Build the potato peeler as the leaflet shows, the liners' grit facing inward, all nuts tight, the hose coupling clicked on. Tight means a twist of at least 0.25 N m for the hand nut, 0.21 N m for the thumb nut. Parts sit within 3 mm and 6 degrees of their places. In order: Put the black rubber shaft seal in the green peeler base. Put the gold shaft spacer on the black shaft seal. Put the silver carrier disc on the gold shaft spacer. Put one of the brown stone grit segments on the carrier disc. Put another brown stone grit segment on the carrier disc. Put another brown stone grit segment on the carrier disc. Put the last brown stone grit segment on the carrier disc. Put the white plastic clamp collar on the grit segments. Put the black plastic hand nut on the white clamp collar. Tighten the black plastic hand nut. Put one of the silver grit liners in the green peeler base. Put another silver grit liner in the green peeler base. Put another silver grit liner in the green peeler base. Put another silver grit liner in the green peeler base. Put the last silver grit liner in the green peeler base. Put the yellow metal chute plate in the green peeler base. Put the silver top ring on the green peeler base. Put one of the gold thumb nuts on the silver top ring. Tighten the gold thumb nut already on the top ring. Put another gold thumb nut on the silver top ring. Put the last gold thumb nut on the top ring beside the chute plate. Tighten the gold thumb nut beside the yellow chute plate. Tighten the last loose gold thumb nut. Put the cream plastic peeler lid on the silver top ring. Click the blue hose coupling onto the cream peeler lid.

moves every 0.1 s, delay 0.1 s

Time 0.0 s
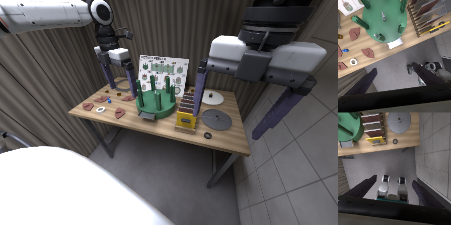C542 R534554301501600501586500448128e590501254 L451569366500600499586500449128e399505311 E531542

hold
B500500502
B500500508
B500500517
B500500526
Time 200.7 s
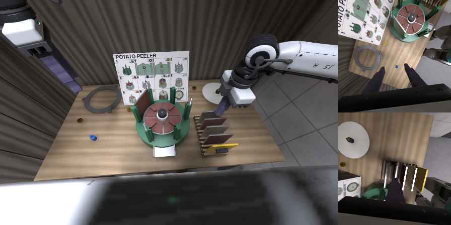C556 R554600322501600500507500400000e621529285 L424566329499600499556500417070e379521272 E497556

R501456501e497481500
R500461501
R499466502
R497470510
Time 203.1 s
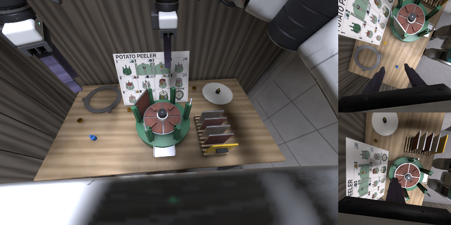C556 R496571357501600499506499400000e552516310 L424566329499600499556500417070e379521272 E497556

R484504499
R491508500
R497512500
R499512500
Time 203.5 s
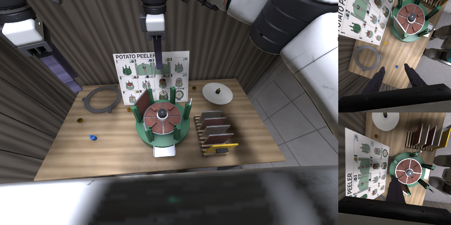C556 R490574357501600499507499400000e549518309 L424566329499600499556500417070e379521272 E497556

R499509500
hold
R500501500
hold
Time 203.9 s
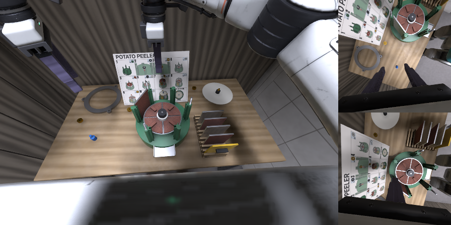C556 R490577357501600499507499400000e549519310 L424566329499600499556500417070e379521272 E497556

hold
hold
R505501498500500500518
R511502495
R519503490
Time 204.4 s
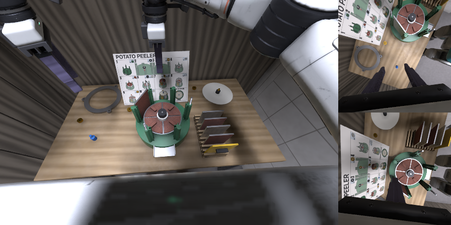C556 R492578356501600500507500400000e553519310 L424567329499600499556500417070e379521272 E497556

R526504486
R533505482
R538506479
R541507477
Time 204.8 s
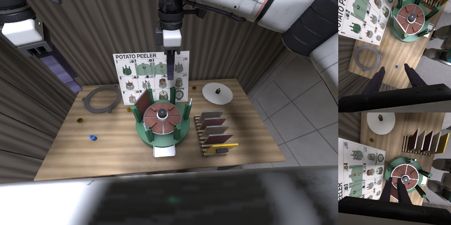C556 R506580349501600500507500400018e572520310 L424567329499600499556500417070e379521272 E497556

R543507476e550500489
R544507475
R544506475
R545506476
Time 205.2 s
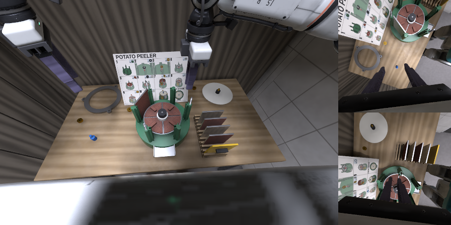C556 R525583338501600501507501400018e594521304 L424567329499600499556500417070e379521272 E497556

R545507477
R542507478
R539507479
R536512481
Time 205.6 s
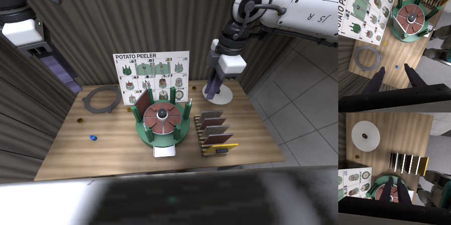C556 R543586328501600500507500400018e612524294 L424567329499600499556500417070e379521272 E497556

R532520484
R523530487
R514536491e512513489
R507538495e506511495
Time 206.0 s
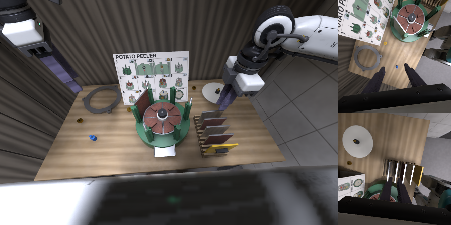C556 R554599323501600500507500400018e621530286 L424567329499600499556500417070e379521272 E497556

R503538499
R501539500
R499538500
R499536500
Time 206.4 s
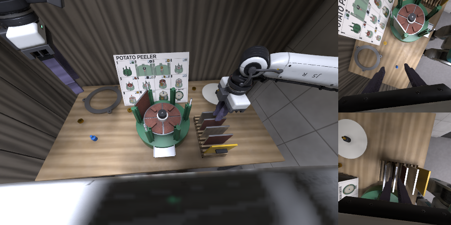C556 R554618322501600499507499400018e621537286 L424568329499600499556500417070e378522272 E497556

R500533500
R500527500
R500521500
R500514500
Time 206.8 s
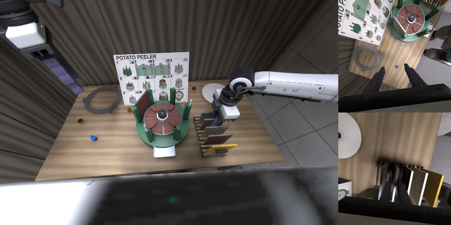C556 R554629322501600499507499400018e619542287 L424568329499600499556500417070e378522272 E497556

R500509500
R499505500
hold
R500500500
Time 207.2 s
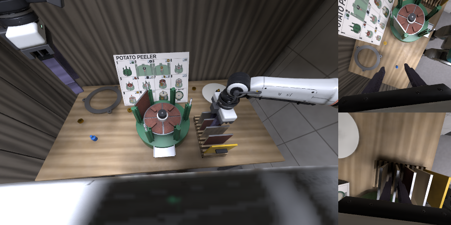C556 R554631322501600499507499400018e619543287 L424568329499600499556500417070e378522272 E497556

hold
hold
R500499500500499500482
hold
R500500500
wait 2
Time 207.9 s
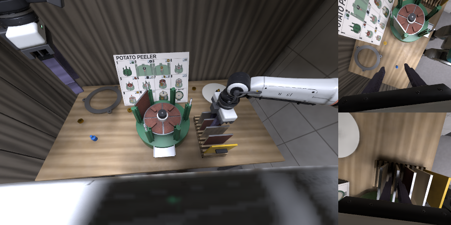C556 R554631322501600500507499400015e619543287 L424568329499600499556500417070e378522272 E497556

hold
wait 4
R500498500
R500495500
R500492500
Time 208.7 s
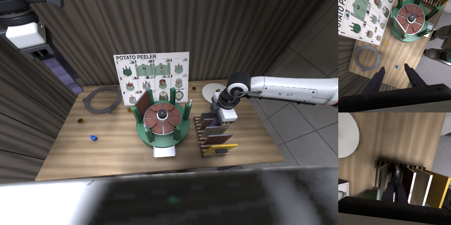C556 R554630322501600499507499400007e619543287 L424568329499600499556500417070e378522271 E497556

R500492500
R500490500
R500487500
R500486500
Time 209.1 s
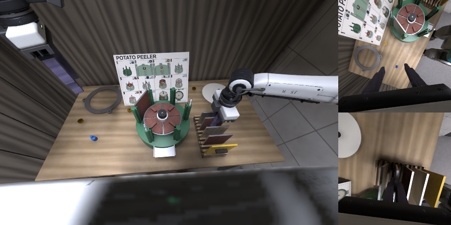C556 R554626322501600499507499400007e620542286 L424568329499600499556500417070e378522271 E497556

R500486501
R500488501
R500490500
hold
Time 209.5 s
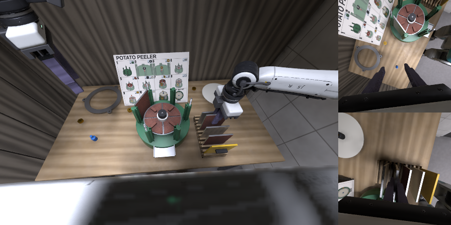C556 R554621322501600499507499400007e620540286 L424568329499600499556500417070e378522271 E497556

R500498500
hold
hold
R500494500
R500487500
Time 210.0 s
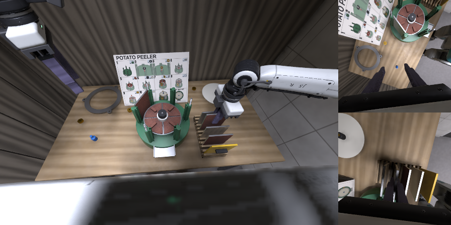C556 R554620322501600499507499400007e620539286 L424568329499600499556500417070e378522271 E497556

R500479500
R499473499
R499464499
R499456500
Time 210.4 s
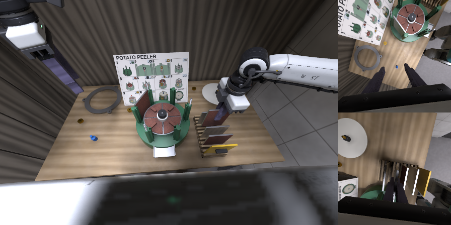C556 R554609322501600500507499400007e621535285 L424568329499600499556500417070e378522271 E497556

R499454501e499480500
R500456501
R500459501
R499462503
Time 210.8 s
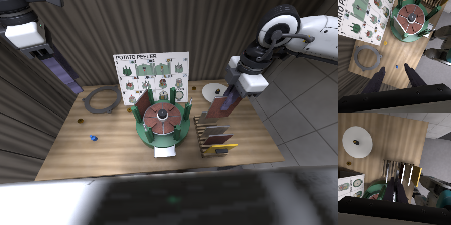C556 R554589322501600499507499400007e621527285 L424568329499600499556500417070e378522272 E497556

R497468510
R495474517
R493483524
R492491530
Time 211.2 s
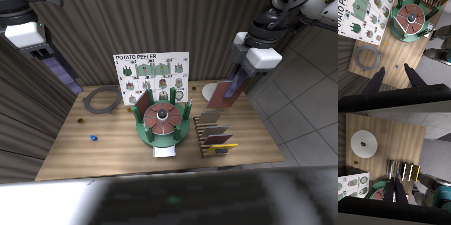C556 R552578329501600499507499400007e616523290 L424568329499600499556500417070e378522272 E497556

R490497536
R488500540e475495519
R486501542
R484500541
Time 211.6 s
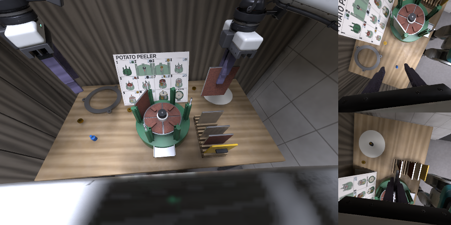C556 R547577346501600498507498400007e605521298 L424567329499600499556500417070e379522272 E497556

R478499536
R471498529
R463498520
R457500511
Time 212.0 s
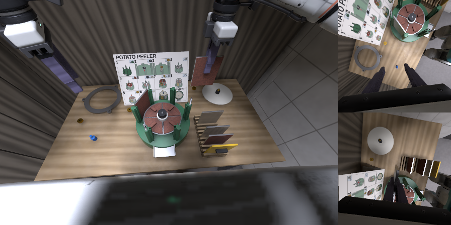C556 R535577359501600498507498400007e588520306 L424567329499600499556500417070e379521272 E497556

R454500504
R454499500 L500500500
R453499498
R453500497
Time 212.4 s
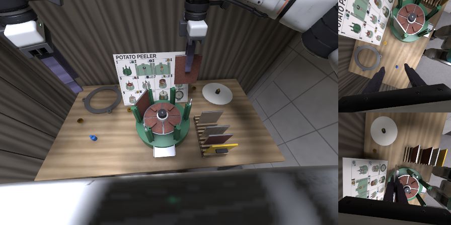C556 R515577359501600499507499400007e571520310 L424567329499600499556500417070e379521272 E497556

R457500497
R462499497
R468498498
R473498498
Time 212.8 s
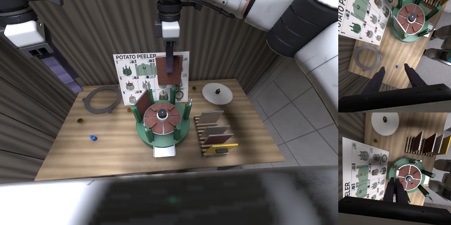C556 R498577358501600499507499400007e556520311 L424567329499600499556500417070e379522272 E497556

R479500498
R484503498
R491507499
R497511500
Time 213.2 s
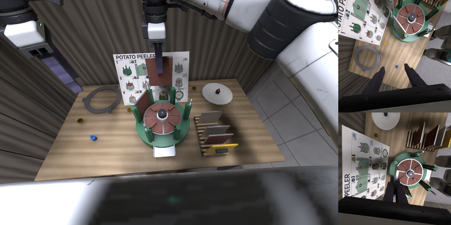C556 R490578357501600499507499400007e549521310 L424567329499600499556500417070e379522272 E497556

R499511500
R500507500
R500503500
hold
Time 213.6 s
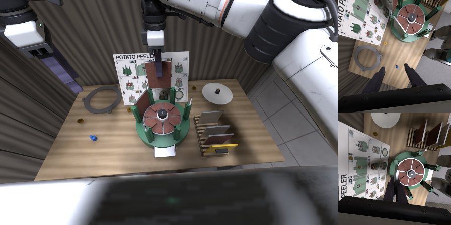C556 R490582357501600499507499400007e549522310 L424567329499600499556500417070e379522272 E497556

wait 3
R501500500
R502501501
R502503500
R500504500
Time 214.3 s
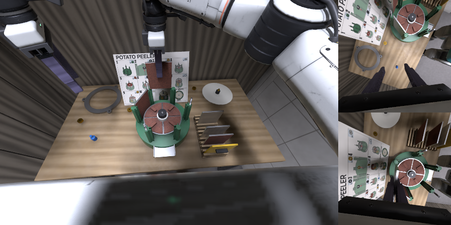C556 R490583358501600499507499400007e550523311 L424567329499600499556500417070e379522272 E497556

R500505500
R500506499
R500505499
R500502500
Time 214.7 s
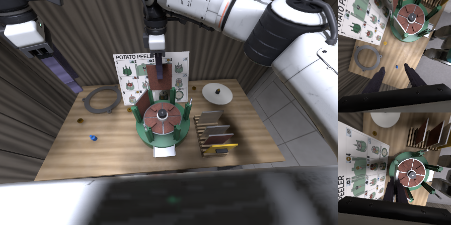C556 R491586357501600499507499400007e550524311 L424567329499600499556500417070e379522272 E497556

R500500500
hold
hold
R500504500
R500511500
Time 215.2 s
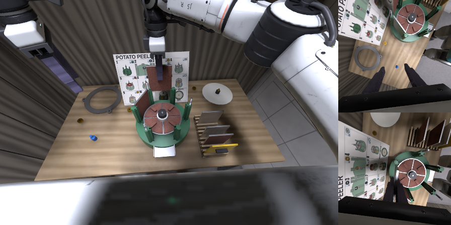C556 R491587358501600499507499400007e550525311 L424567329499600499556500417070e379522272 E497556

R500519500
R500525500
R499529500
R500530499
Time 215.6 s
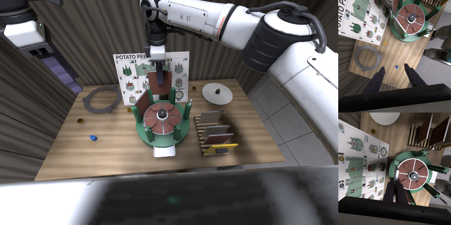C556 R490596358501600499507499400007e551530312 L424567329499600499556500417070e379522272 E497556

R500530499
R500528500
R500524499
R500519499
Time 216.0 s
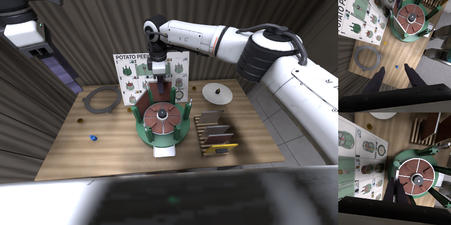C556 R490609357501600499507499400007e551537312 L424567329499600499556500417070e379521272 E497556

R501513500
R501508500
hold
hold
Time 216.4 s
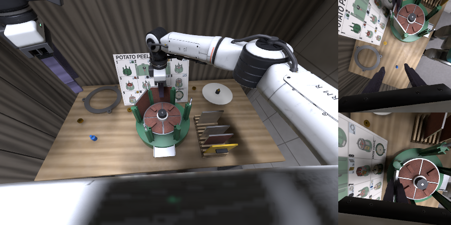C556 R491615357501600499507499400007e551539312 L424567329499600499556500417070e379521272 E497556

R500499500
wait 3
R500500499500500500515
R500500499500500500511
hold
R500499500
hold
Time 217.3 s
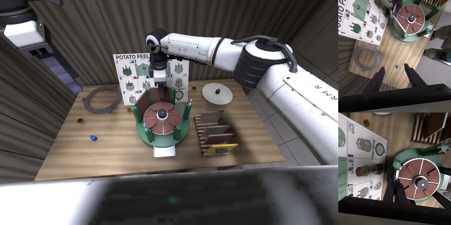C556 R491615357501600499507499400016e551539312 L424567329499600499556500417070e379522272 E497556

hold
hold
hold
hold
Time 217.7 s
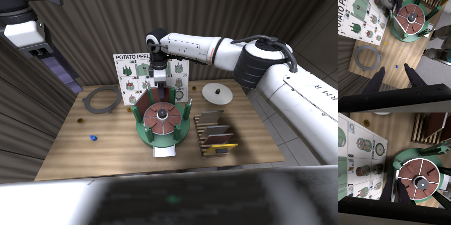C556 R491615357501600499507499400018e551539312 L424567329499600499556500417070e379522272 E497556

R500495500
R500488499
R500479500
R501472500
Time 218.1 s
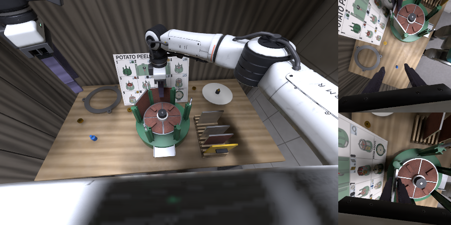C556 R491610357501600500507499400018e552536312 L424567329499600499556500417070e379522272 E497556

R501466500
R501463499
R500465498
R501469498
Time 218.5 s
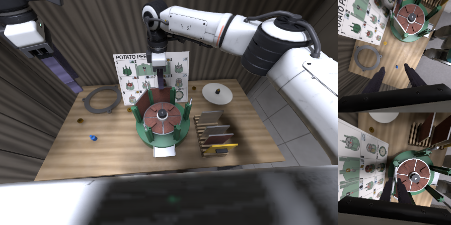C556 R491594357501600500507500400018e552529312 L424567329499600499556500417070e379522272 E497556

R507474494
R513479489
R519488485
R524496481
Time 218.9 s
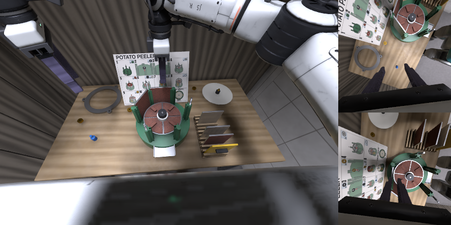C556 R496585353501600500507500400018e560524312 L424567329499600499556500417070e379522272 E497556

R529500477
R533501473e544496495
R536501470
R538501469
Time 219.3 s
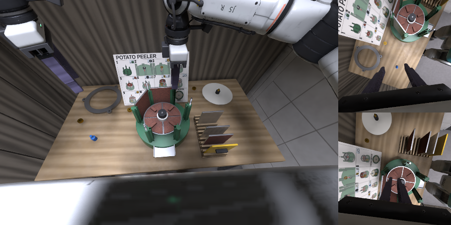C556 R510586341501600501507500400018e580523310 L424568329499600499556500417070e379522272 E497556

R539502468
R539503467
R539503467
R539502466
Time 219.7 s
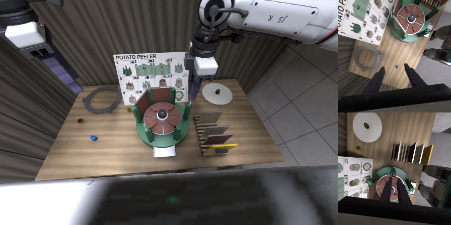C556 R527587327501600501507501400018e600524302 L424568329499600499556500417070e378522272 E497556

R538501466
R537501467499501499500
R535502470
R533504473
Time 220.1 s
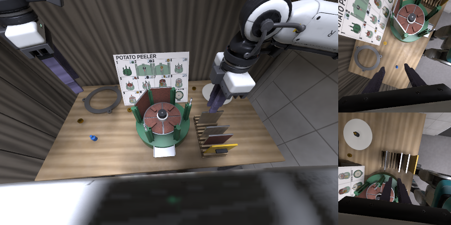C556 R543587313501600501507501400018e616526290 L424568329499600499556500417070e378522272 E497556

R530511475
R526518477
R519526483e518509478
R512533489
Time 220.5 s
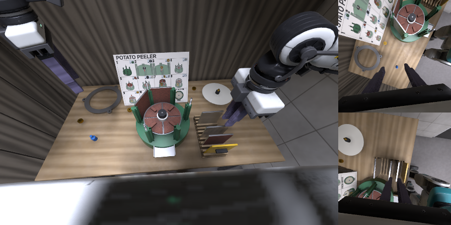C556 R555597303501600500507500400018e626530278 L424568329499600500556500417070e378522272 E497556

R505538494
R501539497
R500537499
R499536500
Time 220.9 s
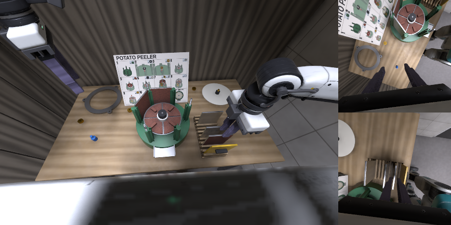C556 R556612302502600499507499400018e627537277 L424568329499600499556500417070e378522272 E497556

R499534501
R500531501
R501527500
R500522500e499505502
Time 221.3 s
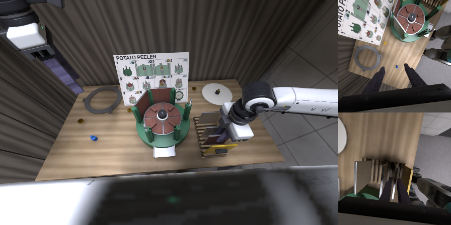C556 R556626302502600499507499400018e626543278 L424568329499600499556500417070e378522272 E497556

R500515501
R500509501
R500505499
hold
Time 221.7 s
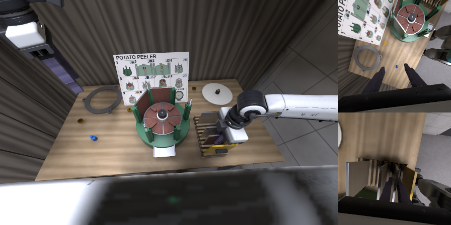C556 R556631302502600500507499400018e626543279 L424568329499600499556500417070e378522272 E497556

hold
hold
R500500501500500500482
hold
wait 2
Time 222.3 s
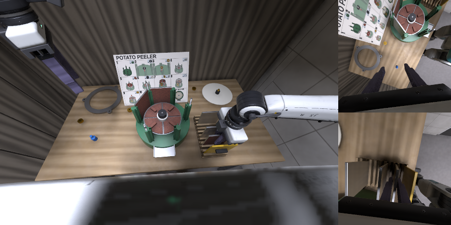C556 R556631302502600500507499400007e626543279 L424568329499600499556500417070e378522272 E497556

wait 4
R500496500
R500493500
R500491500
R500490499
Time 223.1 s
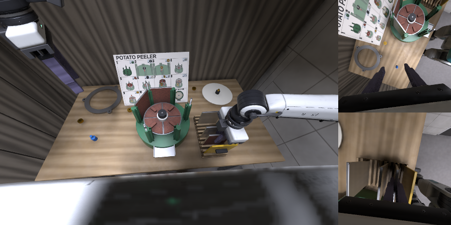C556 R556629302502600500507500400007e626542279 L424568329499600499556500417070e378522272 E497556

R500489500
R500489500
R500486500
R501481500
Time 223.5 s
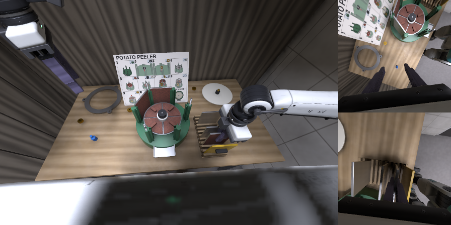C556 R556624302502600500507499400007e627541278 L424568329499600499556500417070e378522272 E497556

R500474500
R499467500
R498459500
R499453500
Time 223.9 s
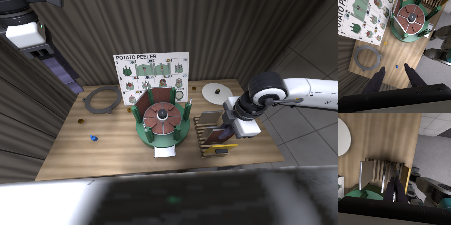C556 R556612302501600500507500400007e627536277 L424568329499600499556500417070e378522272 E497556

R500451500e500479499
R501451500e500479499
R501454500e500482499
R501458500e498484500
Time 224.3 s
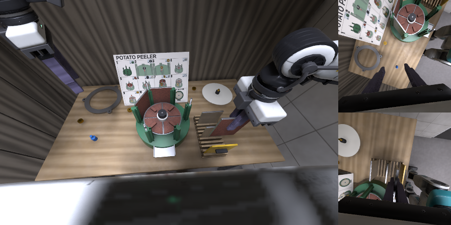C556 R556591302501600500507500400007e627528276 L424568329499600499556500417070e378522272 E497556

R499462501500501500500e496486502
R496465503500502500500e494486506
R491471508500506500500e489486512
R486479514500510500500e485487517
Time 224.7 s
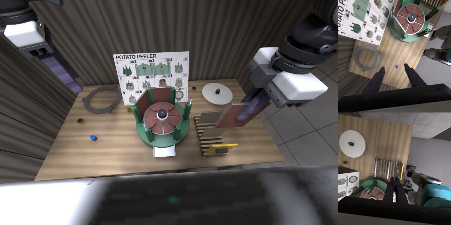C556 R555574303501600500504500400007e624521279 L424567329499600500556500417070e378522272 E497556

R483489518500511500500e483490519
R482496520500513500500
R480500522501515500500
R477500525501517500500
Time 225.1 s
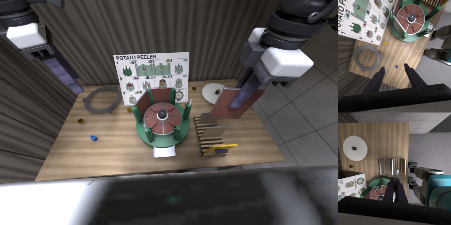C556 R547571311502600499485499401007e616518288 L424568329499600499556500417070e378522272 E497556

R475500526500518500500
R475500527501518500500
R475499528501517501500
R475498528501517501500
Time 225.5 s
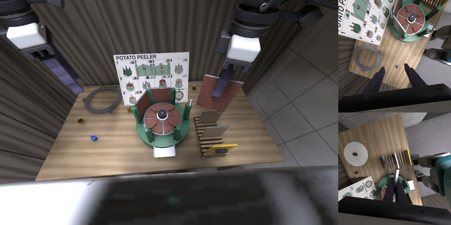C556 R537571323502600499459499409007e605516297 L424568329499600499556500417070e378522272 E497556

R475499528501518500500
R475499527501518500500e471493513
R475499525501517500500e472493511
R477498523501516500500
